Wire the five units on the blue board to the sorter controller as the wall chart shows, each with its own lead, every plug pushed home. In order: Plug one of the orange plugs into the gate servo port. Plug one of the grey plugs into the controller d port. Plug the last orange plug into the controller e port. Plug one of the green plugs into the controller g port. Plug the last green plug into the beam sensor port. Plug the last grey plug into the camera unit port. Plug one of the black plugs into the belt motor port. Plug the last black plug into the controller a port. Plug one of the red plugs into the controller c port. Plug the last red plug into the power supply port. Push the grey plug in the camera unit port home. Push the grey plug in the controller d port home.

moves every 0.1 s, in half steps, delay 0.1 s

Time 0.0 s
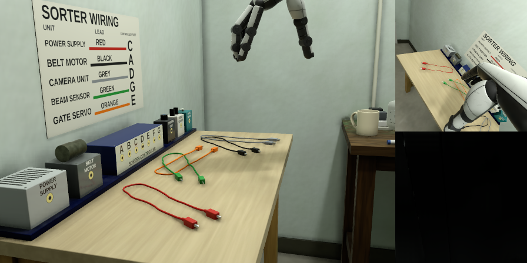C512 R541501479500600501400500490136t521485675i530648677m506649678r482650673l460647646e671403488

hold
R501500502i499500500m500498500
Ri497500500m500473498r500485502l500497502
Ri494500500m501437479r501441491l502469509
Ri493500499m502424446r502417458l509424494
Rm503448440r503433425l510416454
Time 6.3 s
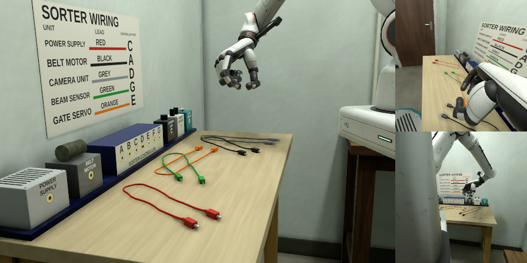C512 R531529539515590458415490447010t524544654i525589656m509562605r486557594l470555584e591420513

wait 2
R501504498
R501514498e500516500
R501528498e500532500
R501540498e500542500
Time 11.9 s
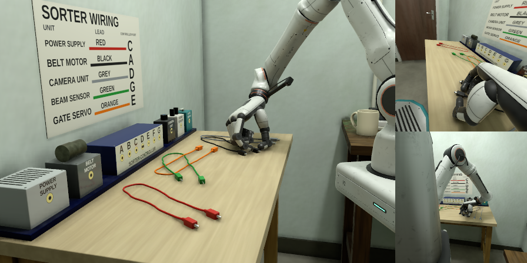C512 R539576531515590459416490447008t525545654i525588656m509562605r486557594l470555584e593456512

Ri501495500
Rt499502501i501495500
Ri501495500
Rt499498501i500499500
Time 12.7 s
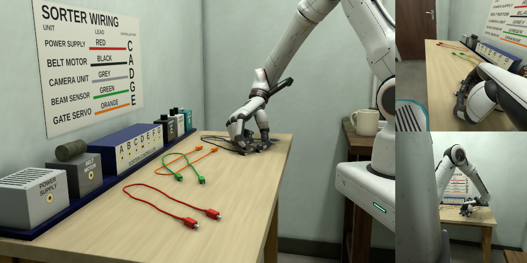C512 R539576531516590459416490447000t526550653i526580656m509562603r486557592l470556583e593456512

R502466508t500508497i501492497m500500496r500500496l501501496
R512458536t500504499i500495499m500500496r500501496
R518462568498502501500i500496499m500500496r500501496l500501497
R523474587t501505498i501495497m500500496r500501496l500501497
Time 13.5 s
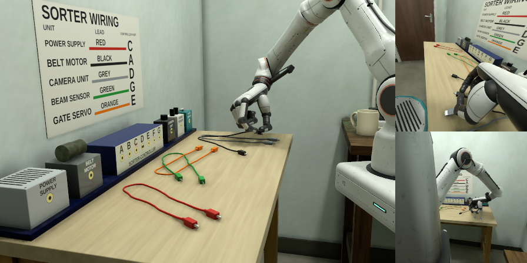C512 R545567554514589458415489449000t525550653i526580656m509562592r486558582l469559574e596461521

R523512587m500502498
R522518583502500499500t502511496i502489495r499502499
R519522572502502499500
R515528556
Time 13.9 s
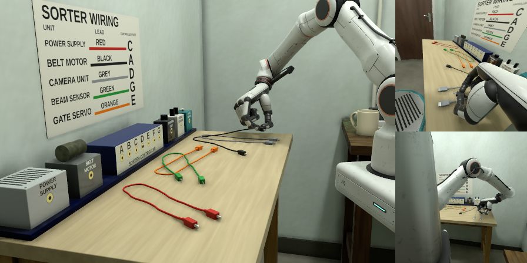C512 R550569574514589457414489450000t525551654i526580656m509564589r486560580l469559573e596473533

R510530539
R506524521
R502516508
R500508500t502509496i502491496r500501499
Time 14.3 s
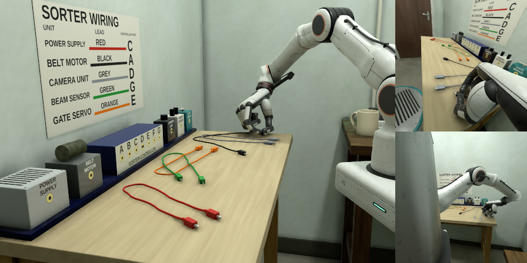C512 R553575583514589457414490450000t525551654i526579657m509564589r485560580l469559573e597482540

Rt501506497i501494497l500501499
Rt501505498i501496498
hold
Rt501504499
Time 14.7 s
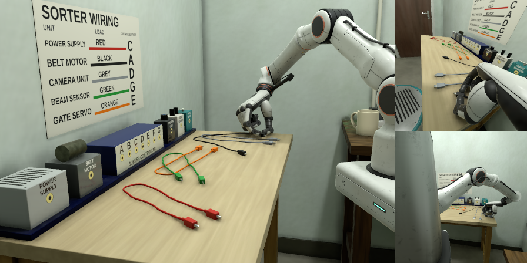C512 R553576584514589458414490450000t525551654i526580657m509564589r486561579l468560572e596483540

R501496498t500501499i500498499
Rt500499500i499500500
R500496500t500499500i500501500
Rt500498500i500502500
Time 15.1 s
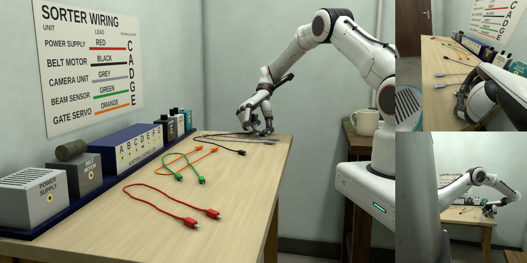C512 R553575584514590458414490450001t525549654i526580657m509564589r486561579l468560572e597483540

Rt500498500i500502500
R501496498t500494500i499507499m500499503r500499502l500499502
R501482498i499507499m500499508l500498503
R499468496500502500500t500497500m500499508r500497509l501497507
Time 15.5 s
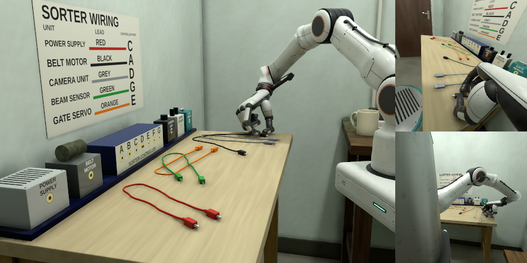C512 R553575584514589458414490450006t524546654i525584657m509564590r486561580l468560572e597483540

R491462490500514500500t500501500m500500509r500498506l502497508
R483466482500528500500t500501500m500499508r500496506
R480470478502542499500m500498506r500498505l500500504
R477476475503552497500m500500503l500500503
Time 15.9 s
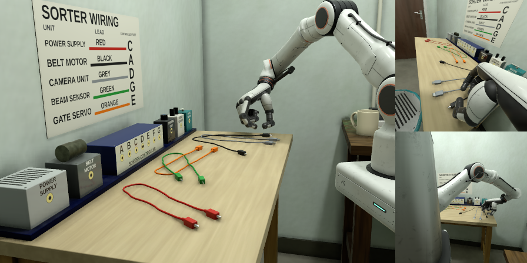C512 R551568582510589456409490460010t524544654i525589656m509562601r486557588l469556581e598476536

R476480473503558495500m500500502
R474484472505560495500r500501502
R474486472504558493500r500501502l501500501
R473486470502558491500
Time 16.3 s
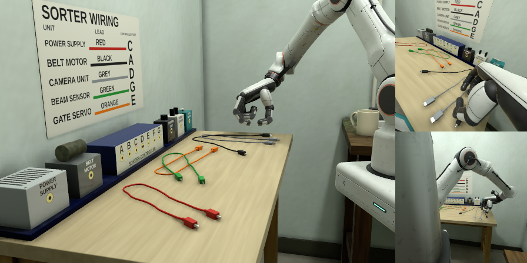C512 R544564576496590457400495500010t524544654i525589656m509561605r486556592l469556584e604460522

R471486468502558491500
R470488466501558489500
R471490468499558488500
R469490469499556490500
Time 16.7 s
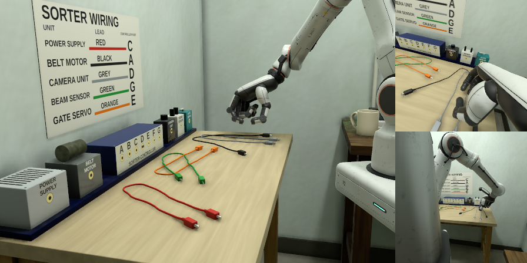C512 R537562570485591461409503542010t524544654i525589656m509561605r486557593l470556585e606449504

R469490469497554490500
R471490470498552492500
R476492473498546494500
R478494473498540494500
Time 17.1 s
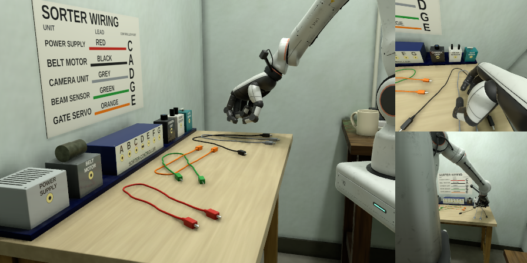C512 R530560564476591466435511575010t524544654i525589656m509561605r486557593l470556585e609443488

R479496477498536494500
R483496482499530496500
R483496484499526498500
R485498483499524498500
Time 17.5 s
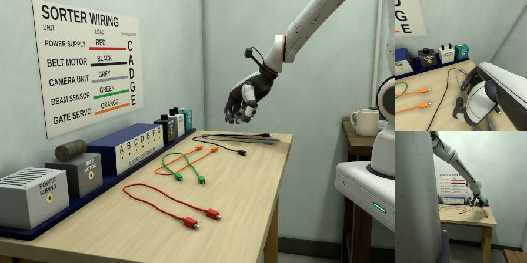C512 R526559560470591472459514590010t524544654i525589656m509561605r486557593l470556585e611441479

R486496485499524498500
R488498485499522498500
R486498487498522499500
R486498487498522501500
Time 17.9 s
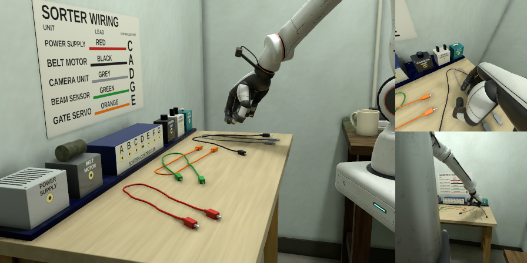C512 R522559557467592478476515596010t524544654i525589656m509561605r486557593l470556585e612441475

R486498485500522500500
R488498485499522498500
R488498485499522498500
R486500485501524498500
